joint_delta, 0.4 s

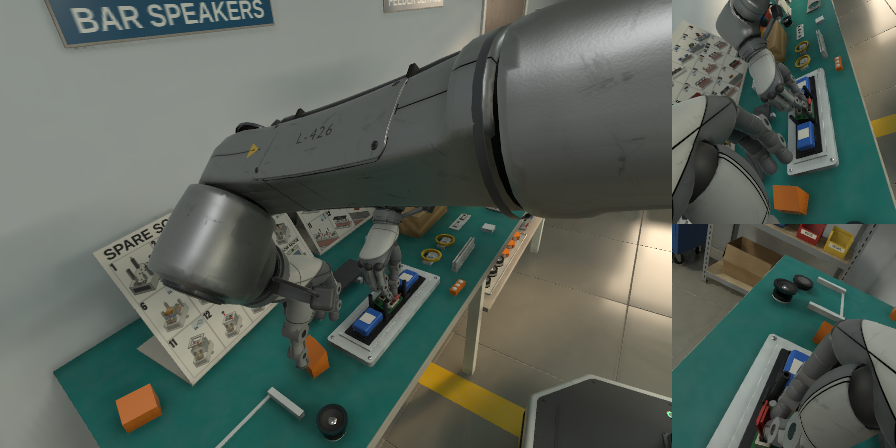R joints 67 12 -72 76 85 -48 -9, 584 200 52, -21 8 -97, 18 98 4, 0, tips 17 43 134, 18 58 135, 7 48 74, -11 44 65. L joints 84 89 -96 88 144 -63 -81, 566 486 218, 0 0 -100, -21 98 0, 66, tips 12 -10 134, 26 -92 135, 7 -92 135, -11 -44 71. Torso joints 705. Base. Camera 347 744 565, 48 -73 -49, -86 -49 -11

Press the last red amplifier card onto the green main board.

R500500497503494502505500t500503501i500498501m499499507r500499506 L500500500500500500500501t500500500i500500500m500500500r500500500 B500500500
